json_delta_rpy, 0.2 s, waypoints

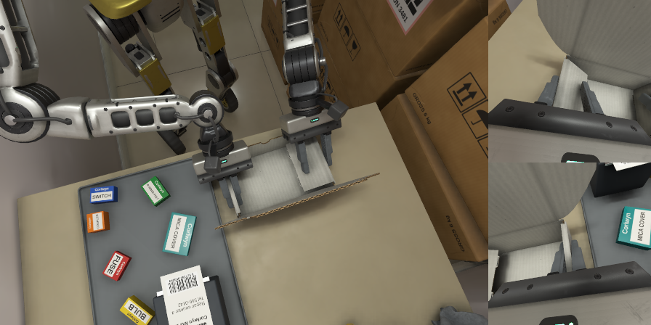R 532 -205 40, 69 -30 -65, -40 -92 0, 9. L 594 -21 62, 70 -30 -64, -39 -92 1, 43. Base. Camera 607 -250 642, -20 19 -96, 67 74 1

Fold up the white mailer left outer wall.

{"right": {"position": {"x": 0.6, "y": -0.5, "z": -0.4}, "rotation": {"roll": -0.6, "pitch": -0.5, "yaw": 0.4}, "grip": 0.07}, "left": {"position": {"x": 12.0, "y": 2.6, "z": -6.3}, "rotation": {"roll": 0.4, "pitch": 0.0, "yaw": -0.1}, "grip": 0.21}, "base": {"forward": 0.3, "left": -0.1, "turn_left": 0.0}}
